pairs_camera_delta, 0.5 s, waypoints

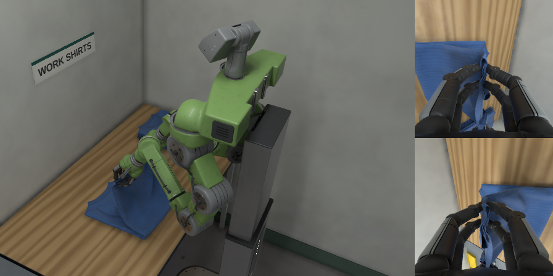R -275 65 1791, -56 51 65, 72 69 8, 0, tips 18 -4 147, 18 11 148, -18 7 148, -18 -9 147. L -352 163 1647, -56 51 65, -72 -69 -8, 0, tips 19 5 148, 18 -10 148, -18 -11 148, -18 5 147. Base. Camera 2195, 9 -80 -59

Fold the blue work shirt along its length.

R: position x=-36 y=+14 z=+24 rotation rx=-2.4 ry=+2.5 rz=-4.6 thumb thumb_x=+0 thumb_y=+33 thumb_z=-23 index index_x=+0 index_y=-45 index_z=-33 middle middle_x=+0 middle_y=-45 middle_z=-36 ring ring_x=+0 ring_y=+43 ring_z=-32 | L: position x=-35 y=+14 z=+23 rotation rx=-2.1 ry=+2.8 rz=-4.8 thumb thumb_x=+0 thumb_y=-34 thumb_z=-24 index index_x=+0 index_y=+47 index_z=-35 middle middle_x=+0 middle_y=+44 middle_z=-33 ring ring_x=+0 ring_y=-43 ring_z=-34 | base forward=+0 left=+0 turn_left=+0.0
